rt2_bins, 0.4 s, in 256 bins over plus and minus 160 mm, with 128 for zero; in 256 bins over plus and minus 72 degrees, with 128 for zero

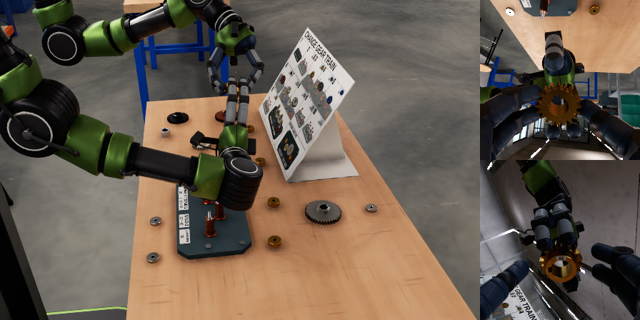R 539 -43 286, 11 81 57, 14 -58 80, 61, tips 0 -39 145, 12 39 147, -12 39 147. L 542 -30 299, -11 -81 -57, 99 -13 0, 35, tips 0 26 145, 12 -26 146, -12 -25 146. Base. Camera 469 -949 698, 7 84 -53, 99 -10 -2

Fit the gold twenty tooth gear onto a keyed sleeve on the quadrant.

0 128 130 129 128 128 128 130 128 128 128 128 128 128 128 128 128 128 128 128 128 128 128 214 128 128 128 128 128 128 128 128 128 128 128 128
